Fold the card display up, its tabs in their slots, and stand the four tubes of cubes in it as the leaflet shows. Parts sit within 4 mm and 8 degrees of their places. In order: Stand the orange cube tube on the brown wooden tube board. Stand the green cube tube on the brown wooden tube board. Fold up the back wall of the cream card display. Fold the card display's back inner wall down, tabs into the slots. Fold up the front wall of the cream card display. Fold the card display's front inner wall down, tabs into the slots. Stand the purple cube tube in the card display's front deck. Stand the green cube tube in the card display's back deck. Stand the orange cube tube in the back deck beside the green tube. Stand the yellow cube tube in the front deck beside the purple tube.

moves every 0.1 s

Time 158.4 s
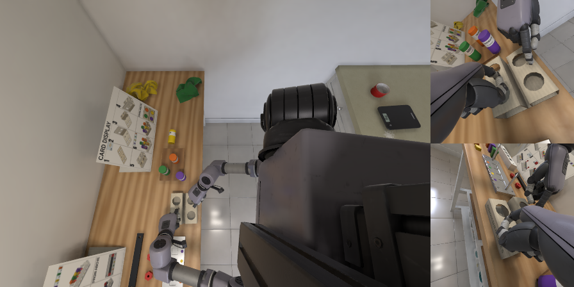C570 R481737256502600502433503426000t533578594i526605623m505540564r489538559l473536554e564650280 L452729225502599485513485402000t533422595i526391622m505460564r489463559l473464554e522654181

Ri501506499
R504509499i501506499 Li499507502
R503509498i501506498 Li499506502
R502508498
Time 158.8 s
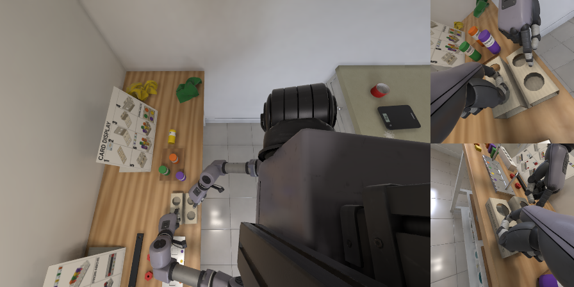C570 R481737256502600501433502426000t533578594i526610621m505540564r489538559l473536554e564650280 L452729225502599485513485402000t533422595i526391622m505460564r489463559l473464554e522654181

Ri501503498
R503507499 Li499506502
Ri500502499
Ri500501500
Li499505501
L507511496
R503494499 L505499499
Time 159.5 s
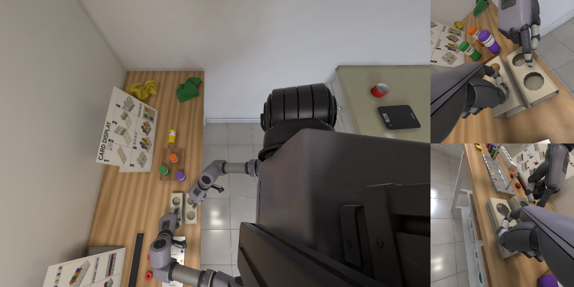C570 R482737256502600501433502426000t533578594i527612620m505540564r489538559l473536554e564650280 L452729225502599484513484402000t533422595i526390621m505460564r489463559l473464554e522654181

R502478500i500500501 L502482502
R501466507i500499501 L501471496i499505502
R499465517i500498501 L503470483i500497499
R500468522 L509475470i501495499
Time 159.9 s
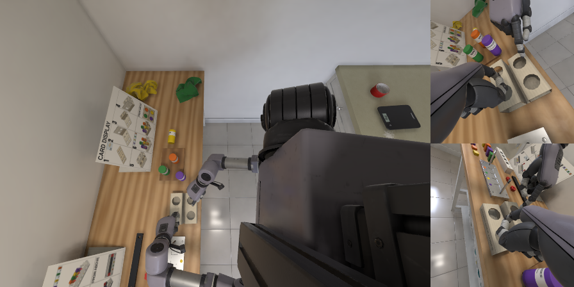C570 R482723261503600504433505426000t533578594i526611621m505540564r489538559l473536554e569649282 L454718220502598480512480403000t533422595i526394622m505460564r489463559l473464554e525654180

R501470526i500499500 L510477466
R501470528 L510476465i500497499
R501471528 L512475464
R502481518 L510483474
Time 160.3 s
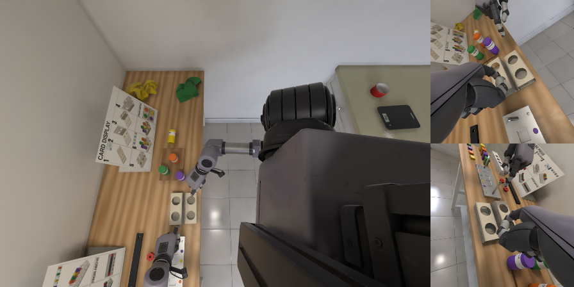C570 R482710272503600504433505426000t533578594i526610621m505540564r489538559l473536554e572647297 L458707205502598480512479403000t533422595i526390621m505460564r489463559l473464554e530653165

R501493507 L504493489
hold
hold
hold
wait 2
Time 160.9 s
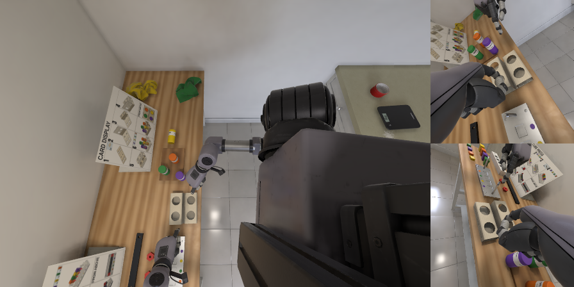C570 R482709273504600504433505426000t533578594i526610621m505540564r489538559l473536554e572647299 L459706203503598479512479403000t533422595i526390621m505460564r489463559l473464554e531653162

R499502499
hold
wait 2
Rt500500501
Rt499491511i500499501m500499507
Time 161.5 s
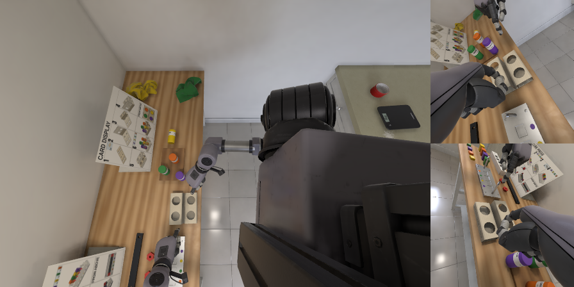C570 R482710273504600504433505426000t533578594i526610621m505540564r489538559l473536554e572647299 L459706203503598479512479403000t533422595i526390621m505460564r489463559l473464554e531653162

Rt496467527i500498502m500503530r500500502l500500501
Rt490439530i500496502m500527553r500501504l500500503
Rt485426518i500496502m500559551r500501505l500501504
Rt486442503m500556529r500501504l500501504
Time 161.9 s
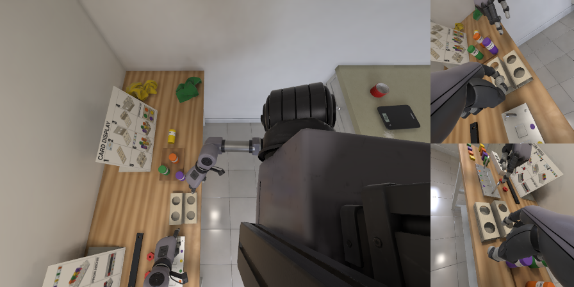C570 R482710273504600504433505426050t524521627i526607624m505565619r489538562l473536557e572647299 L459706203503598479512479403000t533422595i526390621m505460564r489463559l473464554e531653162

Rt491467496m500540507r500502504l500501503
Rm500517499
Rr500501501
Rt500501500i500498501m500501499
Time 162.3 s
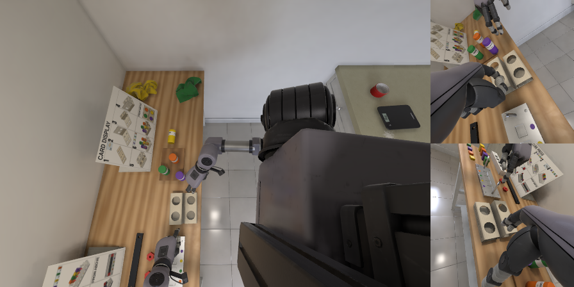C570 R482710273504600504433505426096t515488623i526606624m505605625r489540566l473537559e572647299 L459706203503598479512479403000t533422595i526390621m505460564r489463559l473464554e531653162

R495500513499502500500t500504501i499495501m500496500
R488501532499505501500t500504501m500499500
R484502544500506501500t500509502i500496501m500497501r500500499l500500499
R483503545499507501500t500503500i500504499m500498500r500499500l500501500
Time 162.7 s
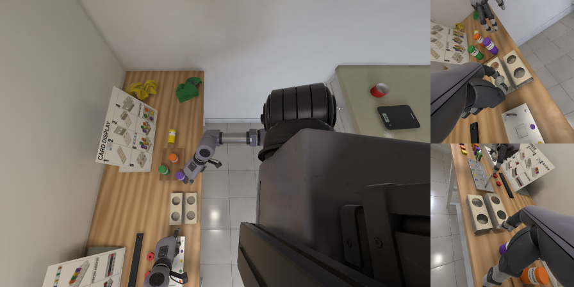C570 R478710284503600503429504430091t515493624i525597627m505603625r489540566l473537559e568646310 L459706203503598480512479403000t533422595i526390621m505460564r489463559l473464554e531653162

R482502544499507501500t500505500i500502498m500495500r500500501l500500501
R483502544500507501500m500496500r500500501l500500501
R482502545500507502500t500504500i500498499m500495500
R482502544500507502500t500503500i500496500m500495500
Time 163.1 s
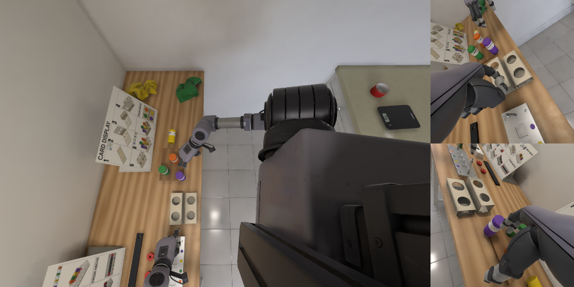C570 R470711304502600501422502438084t515499625i525598625m505598625r489540566l473538560e562642325 L459706203503598480512479403000t533422595i526390621m505460564r489463559l473464554e531653162

R483503543500507501500t500504500i499494500m500495500
R485503542499507501500m500495500
R490503531500505501500t500501500i500499500m500499500
R496502514t500508501i500497501m500496500r500500498l500500499
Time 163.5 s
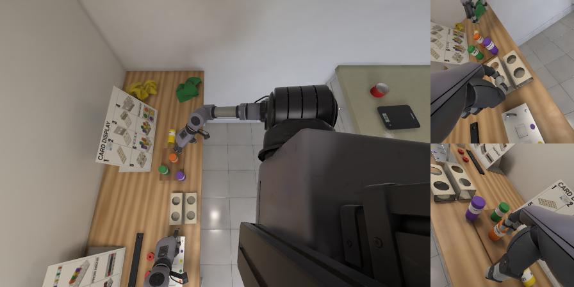C570 R464712321501600499416500445075t515502625i525592625m505592625r489540566l473538560e557639332 L459707204503598480512479403000t533422595i526390621m505460564r489463559l473464554e531653162

R499501502t500501500i500498500m500498500r500500499
Rt500505500i500497500m500497500
Rt500511500i500494500m500494500r500501498l500500498
Rt500499500i500501500m500499500r500500501l500500501
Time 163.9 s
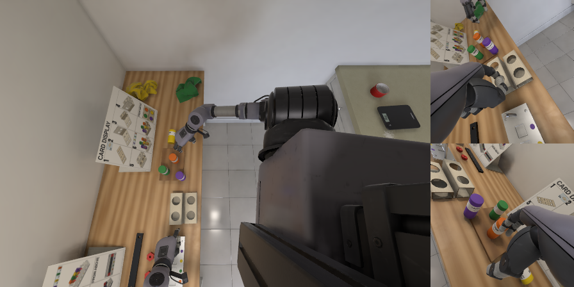C570 R463712322500600500416500445064t515509625i524588626m505588625r489540565l473538559e556639332 L459707203503598479512479403000t533422595i526390621m505460564r489463559l473464554e531653162

Rt500494500i500502500m500502500l500500501
R500499499
Rt500496499
hold
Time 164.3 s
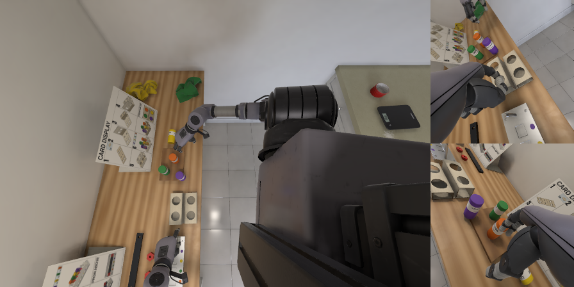C570 R463712321500600500416500445071t515504625i524590626m505590625r489540566l473538559e557639332 L459707203503598479512479403000t533422595i526390621m505460564r489463559l473464554e531653162

hold
hold
B501502500
B502510500
B503524500
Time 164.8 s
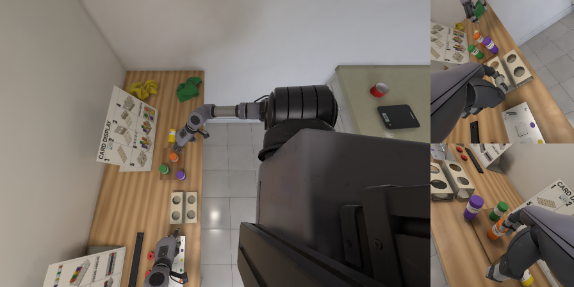C570 R463712322500600500416500445071t515503624i524590626m505590625r489540566l473538559e557639333 L459707204503598480512479403000t533422595i526390621m505460564r489463559l473464554e531653163

R500501497 B505538501
B507549501
B508555501
B508554500
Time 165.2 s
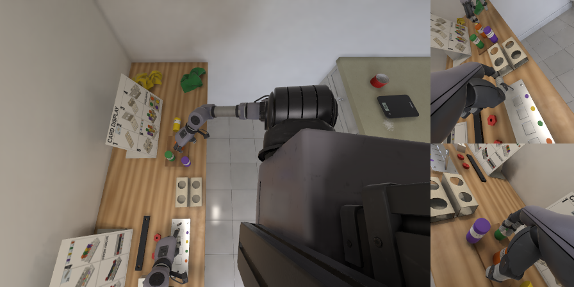C570 R463712321500600500416500445071t515503624i524590626m505590625r489540566l473538560e558639335 L459706203503598479512479403000t533422595i526390621m505460564r489463559l473464554e532653165

B507548500
B506539500
B504525501
hold
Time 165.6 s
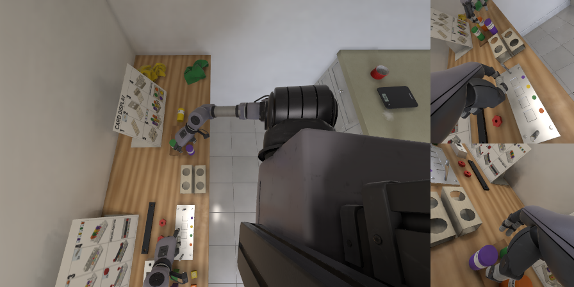C570 R463712321500600500416500445072t515503624i524590626m505590625r489540566l473538560e557639333 L459706203503598479512479403000t533422595i526390621m505460564r489463559l473464554e531653162

hold
hold
hold
hold
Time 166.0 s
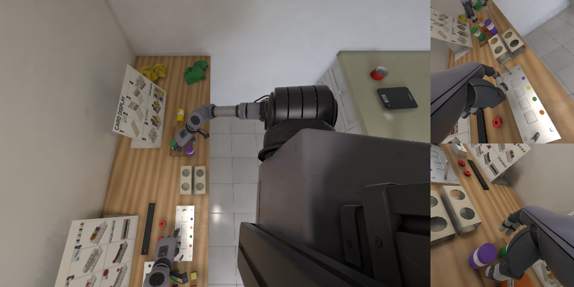C570 R463712321500600500416500445072t515503624i524590626m505590625r489540566l473538560e557639332 L459707203503598479512479403000t533422595i526390621m505460564r489463559l473464554e531653162

hold
R501507499
R502513498
R502510498
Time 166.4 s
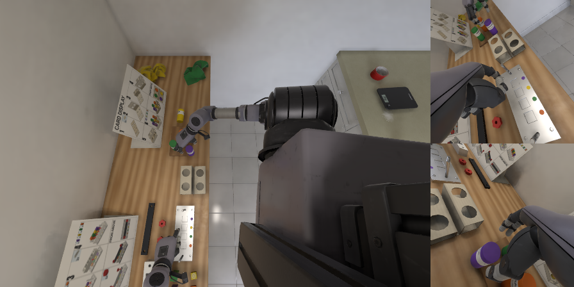C570 R464716321500600500416500446072t515503624i524590626m505590625r489540566l473538560e556640331 L459707203503598479512479403000t533422595i526390621m505460564r489463559l473464554e531653162

hold
hold
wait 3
R500500501
hold
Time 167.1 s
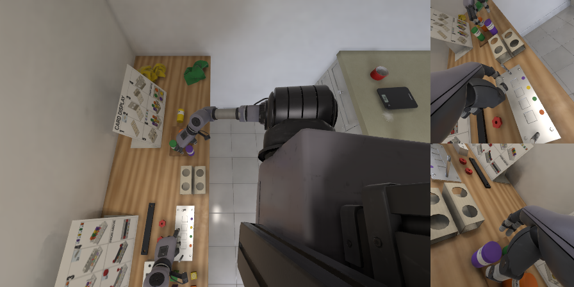C570 R464716321500600500416500445072t515503624i524590626m505590625r489540566l473538560e556641330 L459707203503598479512479403000t533422595i526390621m505460564r489463559l473464554e531653162

R500500501
hold
hold
R501510500t500502500m500498500
R502520499500501500500t500504500i500496500m500497500
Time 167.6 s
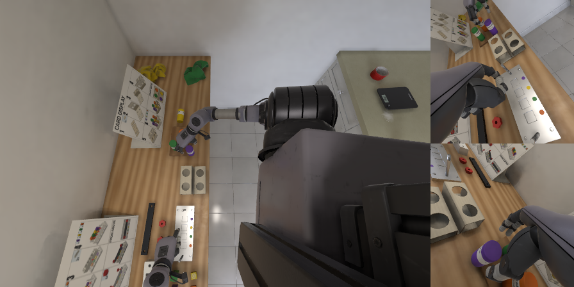C570 R464718321500600500416500445071t515504624i524590626m505590625r489540566l473538560e556641330 L459707203503598479512479403000t533422595i526390621m505460564r489463559l473464554e531653162

R501524499t500505500m500496500
R500523500
R499514500t500504500i500500499
Rt500509500i500497500m500496499r500500498l500500498
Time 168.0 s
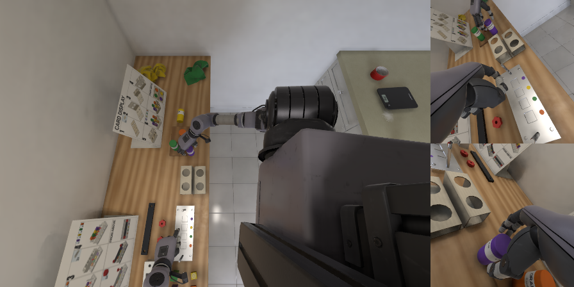C570 R464726321500600500416500446062t515509624i524586625m505586625r489540566l473538560e553644325 L459707203503598479512479403000t533422595i526390621m505460564r489463559l473464554e531653162

Rt500499500i500499500m500499500r500500499l500499500
Rt499500500i500498500m500499500r500500501l500500501
Rt500502500i500496500m500497500r500500501l500500501
Rt500508500i499492500m500493500
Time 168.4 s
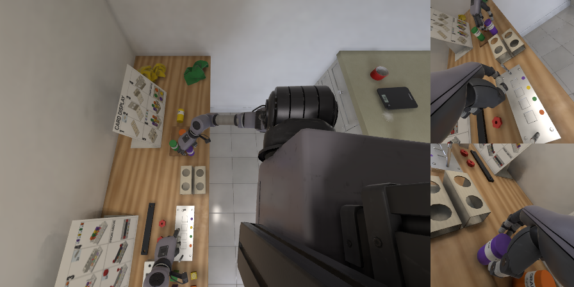C570 R464726321500600500416500446054t515513624i524582625m505582625r489540566l473537560e553644325 L459707203503598479512479403000t533422595i526390621m505460564r489463559l473464554e531653162

Rt500510500i499490500m500490500
Rt500510500i499489500m500489500
Rt500502500i500499500m500499500
Rt501508498i500497499m500498499r500500498l500500498
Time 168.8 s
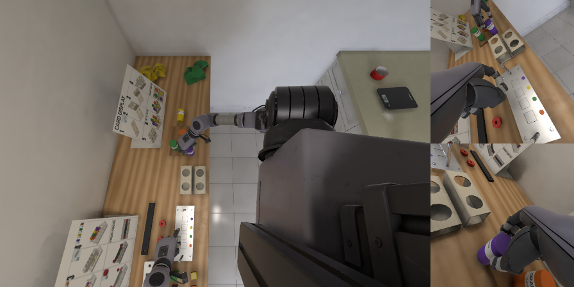C570 R464726321500600500416500446039t515520624i523574626m505574625r489540566l473537559e553644325 L459707203503598479512479403000t533422595i526390621m505460564r489463559l473464554e531653162

Rt501517496i500494498m500495498r500500497
Rt502520495i499490498m500491497r500500497l500500497
Rt501518496i499490498r500500497
Rt502519495i499487498m500489497r500500497l500500498
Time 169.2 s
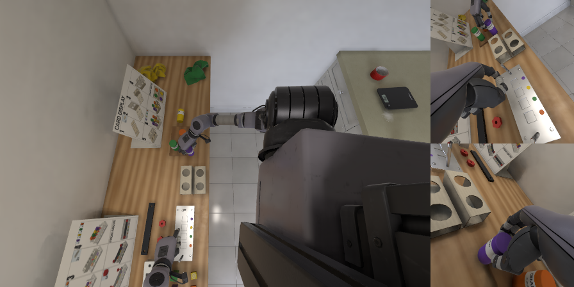C570 R464727321500600500416500446035t515524624i523574625m505574624r489540562l473537556e553644325 L459707203503598479512479403000t533422595i526390621m505460564r489463559l473464554e531653162

Rm500489497r500500497l500500498
Rt502520495r500500497l500500498
R500497500r500501497l500500498
R500481500
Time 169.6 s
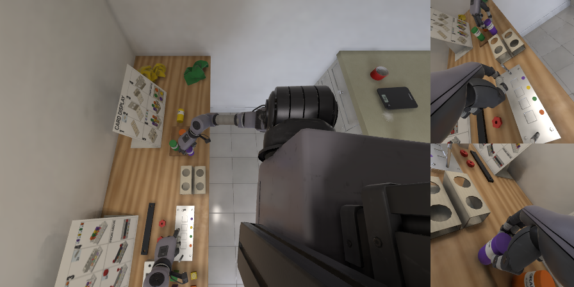C570 R464725321500600500416500446034t515523624i523573625m505573624r488541558l473537554e553644325 L459707203503598479512479403000t533422595i526390621m505460564r489463559l473464554e531653162

R500466498r500501498l500501498
R503464493
R506472484
R510483471r500501499l500501499
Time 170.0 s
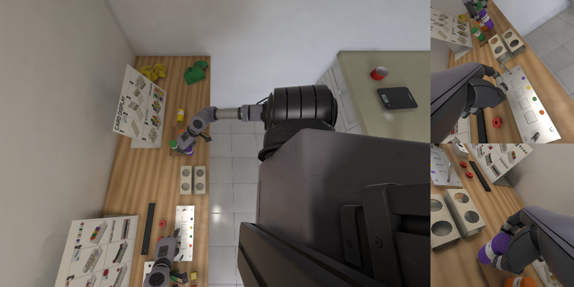C570 R466711316500600501416501446034t515523624i523573625m505573624r488541557l473538552e559640331 L459707203503598479512479403000t533422595i526390621m505460564r489463559l473464554e531653162

R513494460
R515499452499500500500
R514500452
R514501452r500501500l500501499
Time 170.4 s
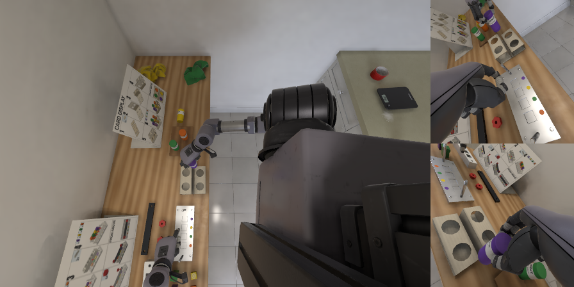C570 R472711296500600501416500446034t515523624i523573625m505573624r488542556l472539551e567643320 L459707203503598479512479403000t533422595i526390621m505460564r489463559l473464554e531653162

R514501452
R514499454499500500500
R514498455
R512503462
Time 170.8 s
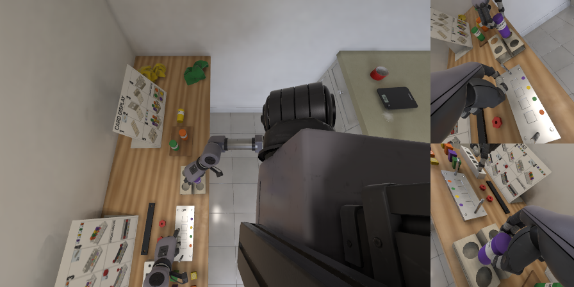C570 R479711276500600500415500447034t515523624i523573625m505573624r488543556l472540551e574646302 L459707203503598479512479403000t533422595i526390621m505460564r489463559l473464554e531653162

R509509472
R504515485
R500518494
R499512499
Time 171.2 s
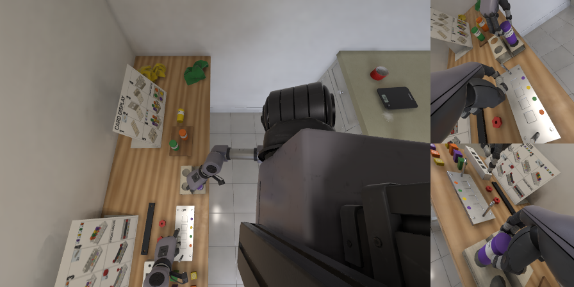C570 R480718270500600500416500446034t515523624i523573625m505573624r488543556l472540551e575646291 L459707203503598479512479403000t533422595i526390621m505460564r489463559l473464554e531653162

hold
hold
hold
R500503500
R500507500500500499500
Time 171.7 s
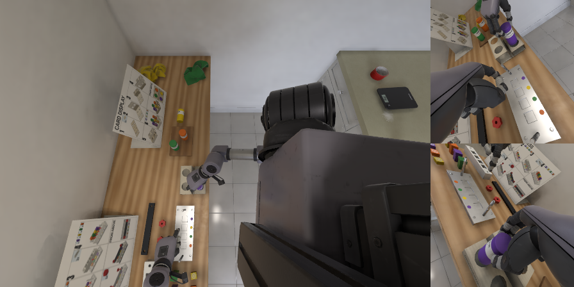C570 R480718270500600500416500446034t515523624i523573625m505573624r488543556l472540551e575647291 L459707203503598479512479403000t533422595i526390621m505460564r489463559l473464554e531653162

R500509500
R501509500
R501505500
hold
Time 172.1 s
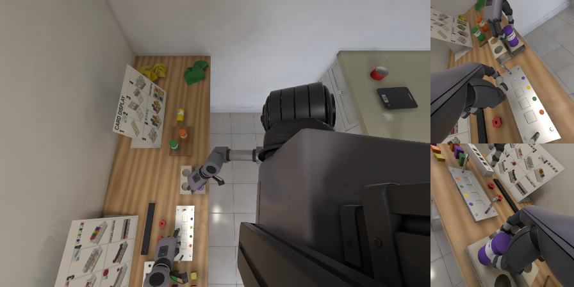C570 R480722270501600500416500446034t515523624i523573625m505573624r488543556l472540551e574647291 L459707203503598479512479403000t533422595i526390621m505460564r489463559l473464554e531653162

hold
R499509499
R498518499
R498517499
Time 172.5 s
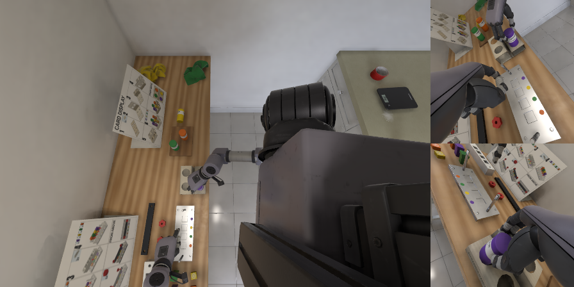C570 R480726269501600499416500446034t515523624i523573625m505573624r488543556l472540551e572648290 L459707203503598479512479403000t533422595i526390621m505460564r489463559l473464554e531653162

R499510500
R500505501
hold
hold
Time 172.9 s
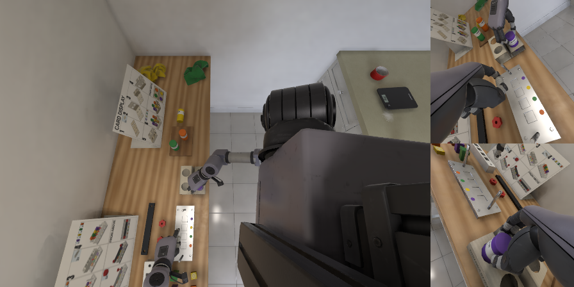C570 R480729270501600499416500446034t515523624i523573625m505573624r488543556l472540551e571648289 L459707203503598479512479403000t533422595i526390621m505460564r489463559l473464554e531653162

hold
R500500500t501511498i500494499m500495499
Rt500501500i500499500m500499500
Rt500499500i500501500m500501500
hold
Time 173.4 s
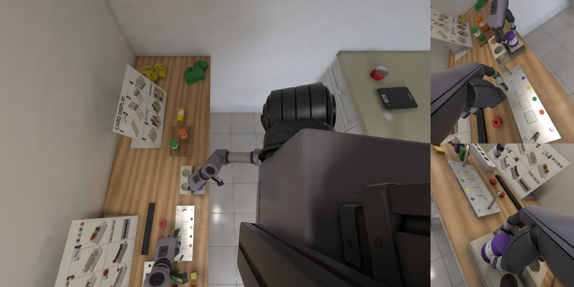C570 R480729270501600500416500446038t515520624i523574625m505574625r488543556l472540551e571648289 L459707203503598479512479403000t533422595i526390621m505460564r489463559l473464554e531653162

Rt500500499i500501500m500501500
Ri500501500m500501500
Rt500496500i500505500m500505500
Rt500490500i501508500m500509500r500498504l500499504
Rt501489501i501508500m500509500r500499505l501497505
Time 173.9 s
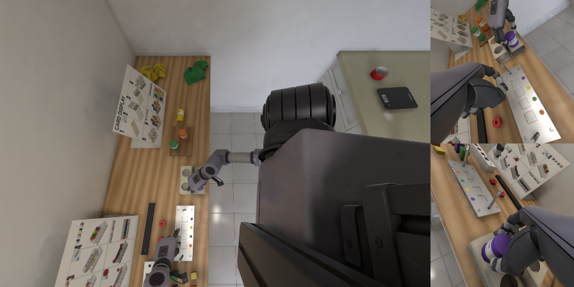C570 R480729270501600500416500446048t514516624i523579625m505579625r488543557l472540551e571648289 L459707203503598479512479403000t533422595i526390621m505460564r489463559l473464554e531653162

Rr500499505l501498506
Rt500497500r500499505l500499505
Rr500499505
Rr500499504l500500502
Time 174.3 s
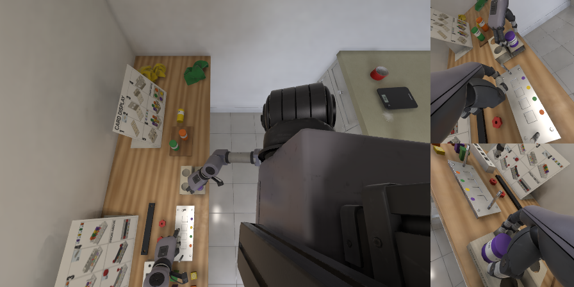C570 R480729270501600500416500446060t515509624i524584625m505585625r489541564l473538558e571648289 L459707203503598479512479403000t533422595i526390621m505460564r489463559l473464554e531653162

hold
hold
R500483501
R500466502i500501500
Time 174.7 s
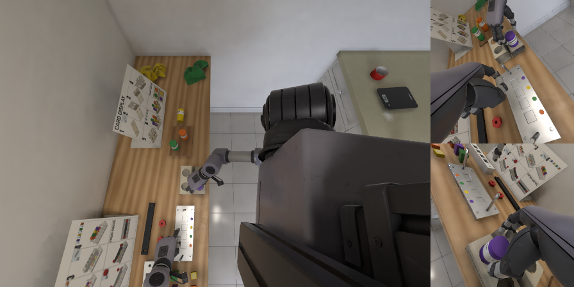C570 R480724270501600500416500446060t515509624i524584625m505585625r489540566l473537559e572648290 L459707203503598479512479403000t533422595i526390621m505460564r489463559l473464554e531653162

R497465507
R492474512499501499500t500499500i500501500
R482484523499503500500i500501500
R475493533500504500500i500501500m500501500
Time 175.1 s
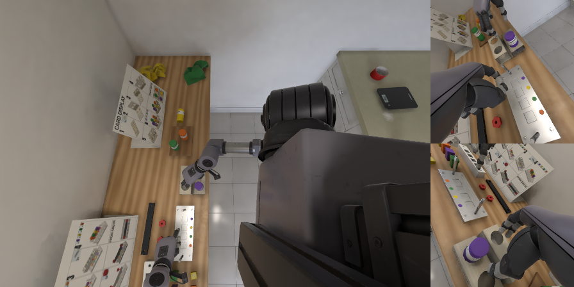C570 R474714277501600499414500449061t515509624i524585625m505585625r489540566l473537559e572647298 L459707203503598479512479403000t533422595i526390621m505460564r489463559l473464554e531653162

R472498540500504500500t500498500i500501500m500502500
R472501543500504500500t500499500i500501500
R474502542501504500500t500498500i500502500
R474503540501504501500i500501500
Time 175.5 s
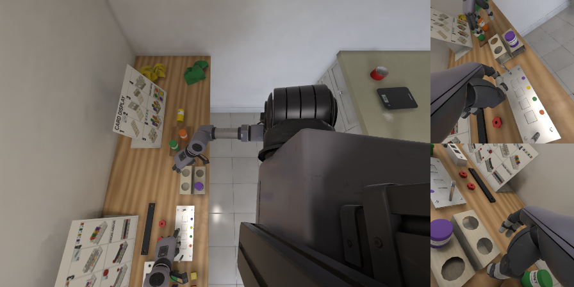C570 R462714296501600499411500454064t515507624i524587625m505586625r489540566l473537559e561648313 L459707203503598479512479403000t533422595i526390621m505460564r489463559l473464554e531653162

R472503539501505501500t500498500i500502500m500502500
R470502540501505500500i500501500
R471501540500504500500t500498500i500502500m500502500
R472501542500504501500i500501500m500501501
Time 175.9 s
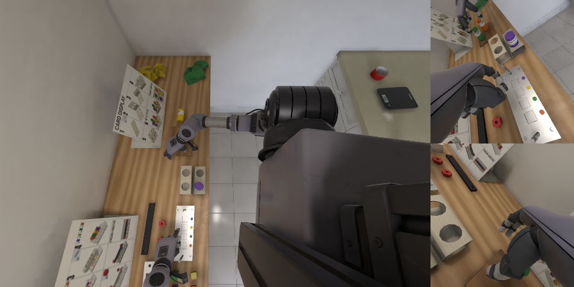C570 R450715313501600499408500460068t515505624i524588625m505588625r489540566l473537559e548646322 L459707203503598479512479403000t533422595i526390621m505460564r489463559l473464554e531653162

R472500542501504501500t500498501i500502500m500502501
R473500539501504500500t500499500i500501500m500501500
R479502530501503500500t500499500i500501500m500501500
R488505518501502501500i500501500
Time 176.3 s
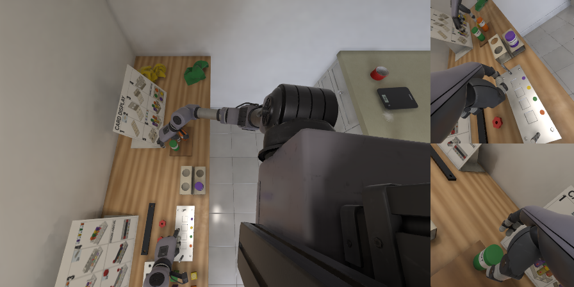C570 R439716328500600499406500465071t514504624i524589625m505590625r489540566l473537559e536644327 L459707203503598479512479403000t533422595i526390621m505460564r489463559l473464554e531653162

R495505508
hold
R500501500
hold
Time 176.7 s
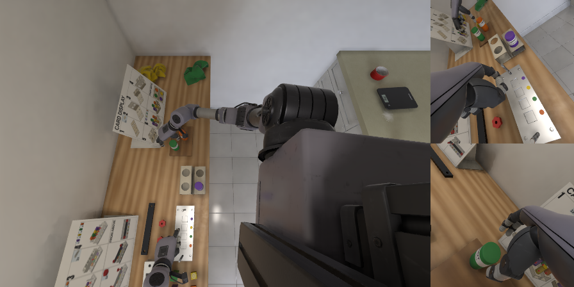C570 R439717330500600500406500465071t514504624i524590625m505590625r489540566l473537559e534644327 L459707203503598479512479403000t533422595i526390621m505460564r489463559l473464554e531653162

R501502499t501502500i500499500m500498500
R502511498t501504500
R503520498t501509500i500496500m500496499r500500498l500500499
R503523498t500502500i500498500m500498500r500499500l500500501
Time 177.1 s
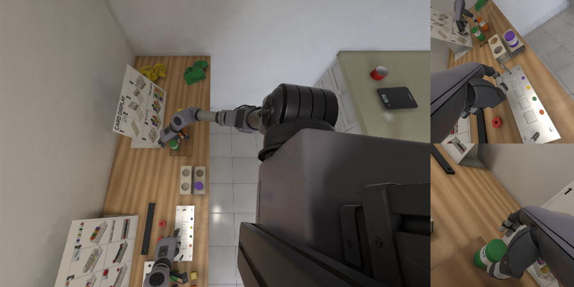C570 R439722329500600500406500465063t516509624i524588625m505587625r489540565l473537559e534645325 L459707203503598479512479403000t533422595i526390621m505460564r489463559l473464554e531653162

R502522499t500503500m500498500l500500501
R501514499t500498500i500498500r500500501
Rm500499500
hold
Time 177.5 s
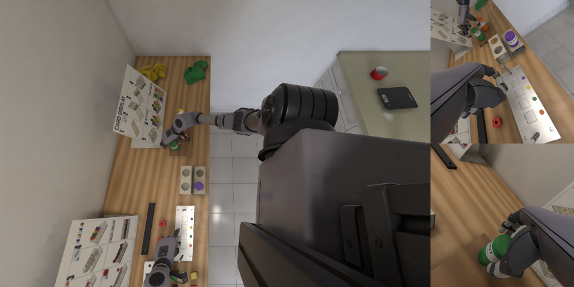C570 R440727329500600500406500465062t515508624i524586625m505586625r489540566l473537560e531646323 L459707203503598479512479403000t533422595i526390621m505460564r489463559l473464554e531653162

Rt500502500i500499500m500498500
Rt500506500i500496500m500495500
Rt500509500i499492500m500492500
Rt500511500i499490500m500490500
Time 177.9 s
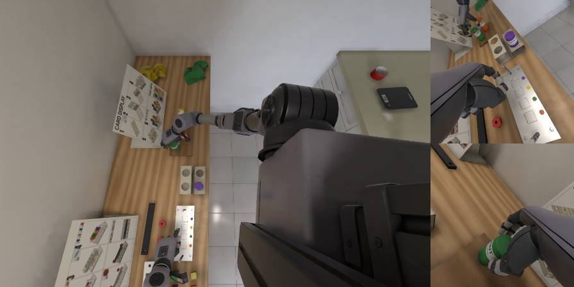C570 R440727329500600500406500465049t515515624i523580625m505579625r489540566l473537560e531646323 L459707203503598479512479403000t533422595i526390621m505460564r489463559l473464554e531653162

Rt500511500i499489500m500489500
Rt500501500i500499500m500499500
Rt500505499i500498499m500499499r500500498l500500498
Rt501514497i500495499m500495498r500500497
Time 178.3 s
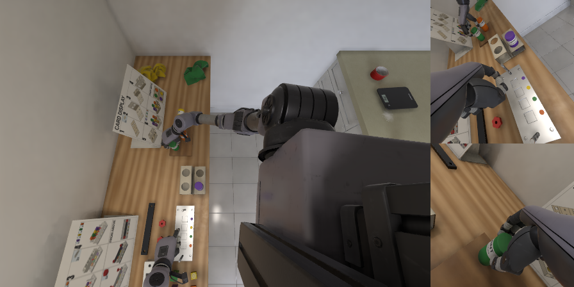C570 R440727329500600500406500465038t515521624i523574625m505575625r489540565l473538559e532646323 L459707203503598479512479403000t533422595i526390621m505460564r489463559l473464554e531653162

Rt501520495i499491498m500491497r500500497l500500497
Rt501517496r500500497
Rt501513498i499492499m500490498r500500497l500500498
Rr500500497l500500498
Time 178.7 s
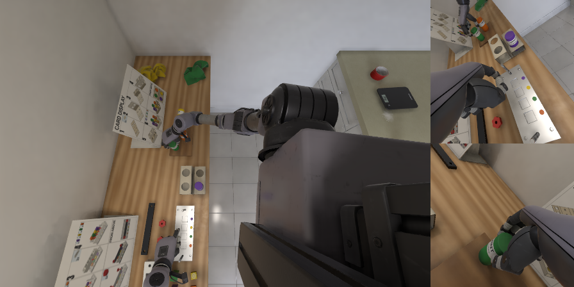C570 R440727329500600500406500465035t515523624i523572625m505573625r489540561l473538556e531646323 L459707203503598479512479403000t533422595i526390621m505460564r489463559l473464554e531653162

Rt501513497r500500497l500500498
R500497500t501515497m500492498r500501497l500500498
R499481501
R500465500r500501498l500501498
